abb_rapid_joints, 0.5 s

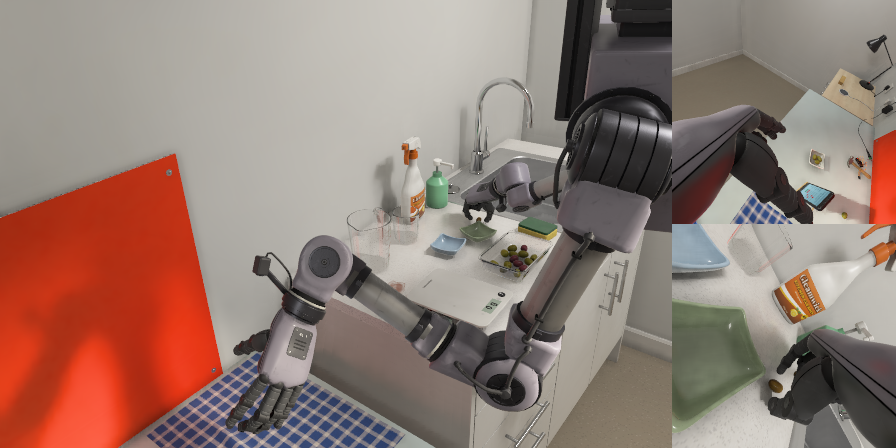R joints -22 44 73 -2 -19 35, 331 -672 20, 0 -39 -92, 98 -19 8, 20, tips 15 22 124, 23 70 126, 5 43 75, -11 40 66, -27 38 60. L joints 12 5 110 -32 -99 127, 504 412 267, 72 10 -69, 43 -84 32, 96, tips 15 12 123, 26 -105 124, 5 -106 125, -16 -106 122, -40 -102 103. Torso joints 750. Base. Camera 100 924 851, 36 -81 -47, -93 -37 -7
T_ROB_R: MoveAbsJ [-22.2,44.3,72.7,-2.3,-18.9,35.1], vmax, fine, tool0;
T_ROB_R: g_MoveTo 19.9;
T_ROB_R: Set_thumb [15.2,22.0,124.2];
T_ROB_R: Set_index [22.6,70.5,125.7];
T_ROB_R: Set_middle [5.0,43.3,74.7];
T_ROB_R: Set_ring [-11.3,40.0,66.5];
T_ROB_R: Set_little [-27.1,37.9,59.7];
T_ROB_L: MoveAbsJ [12.2,4.8,110.1,-31.8,-98.5,126.6], vmax, fine, tool0;
T_ROB_L: g_MoveTo 96.0;
T_ROB_L: Set_thumb [15.0,12.0,123.1];
T_ROB_L: Set_index [25.9,-105.4,124.4];
T_ROB_L: Set_middle [5.0,-106.2,125.3];
T_ROB_L: Set_ring [-16.1,-106.3,121.7];
T_ROB_L: Set_little [-39.7,-102.0,103.2];
Set_torso [750.5];
Set_base [0.0,0.0,0.0];

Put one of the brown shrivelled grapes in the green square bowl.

T_ROB_R: MoveAbsJ [-21.3,43.5,71.5,-2.5,-18.4,34.4], vmax, fine, tool0;
T_ROB_R: g_MoveTo 20.0;
T_ROB_R: Set_thumb [15.3,21.5,124.3];
T_ROB_R: Set_index [22.7,70.4,125.9];
T_ROB_R: Set_middle [5.0,43.3,74.9];
T_ROB_R: Set_ring [-11.3,39.7,66.4];
T_ROB_R: Set_little [-26.9,38.0,59.7];
T_ROB_L: MoveAbsJ [12.2,4.9,110.1,-31.7,-98.6,126.6], vmax, fine, tool0;
